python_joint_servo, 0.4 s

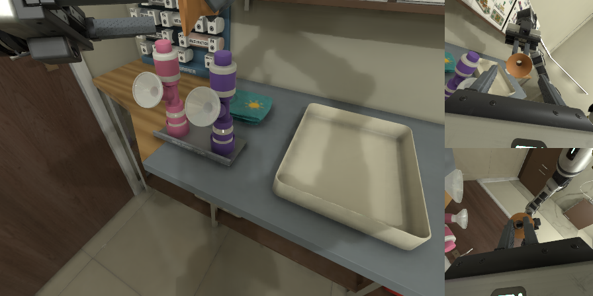R joints 116 46 -93 84 -18 82 -29, 413 -90 350, -29 82 -49, -86 0 50, 19. L joints 81 48 -63 110 149 -35 -22, 411 -3 346, 0 -100 0, -87 0 50, 84. Torso joints 373. Base. Head -15 43. Camera 120 -21 392, 71 -19 -68, -26 -97 0
right.servo_j([2.020, 0.797, -1.625, 1.458, -0.314, 1.423, -0.513])
right.gripper.move(0.019)
left.servo_j([1.418, 0.831, -1.107, 1.914, 2.596, -0.617, -0.386])
left.gripper.move(0.084)
torso.move(0.373)
base.move(0.000, 0.000, 0.000)
head.move(-0.260, 0.752)

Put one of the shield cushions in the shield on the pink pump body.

right.servo_j([2.021, 0.795, -1.624, 1.455, -0.316, 1.426, -0.514])
right.gripper.move(0.000)
left.servo_j([1.416, 0.796, -1.099, 1.912, 2.544, -0.599, -0.341])
